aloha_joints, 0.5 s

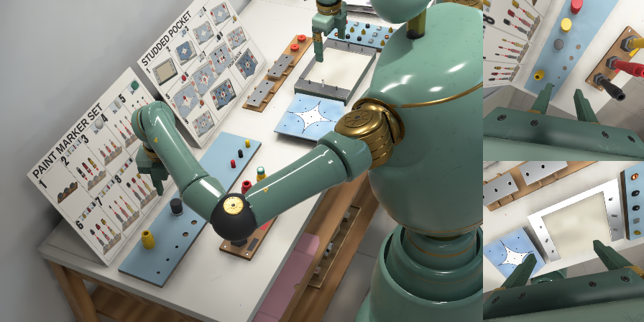R joints 102 54 -90 115 126 -110 96, 466 -242 143, 0 0 -100, 0 -100 0, 110. L joints 85 72 -63 98 133 -128 6, 480 442 179, 0 0 -100, -90 -45 0, 42. Torso joints 250. Base. Camera -441 1212 1379, 48 -54 -69, -81 -58 -11
[1.491, 1.263, -1.096, 1.711, 2.315, -2.235, 0.113, 0.38, 1.788, 0.947, -1.577, 2.003, 2.198, -1.916, 1.673, 1.00, 0.250, 0.000, 0.000, 0.000]

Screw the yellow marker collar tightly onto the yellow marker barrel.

[1.589, 1.189, -1.198, 1.452, 2.239, -2.189, 0.805, 0.38, 1.788, 0.947, -1.577, 2.003, 2.198, -1.916, 1.673, 1.00, 0.250, 0.000, 0.000, 0.000]
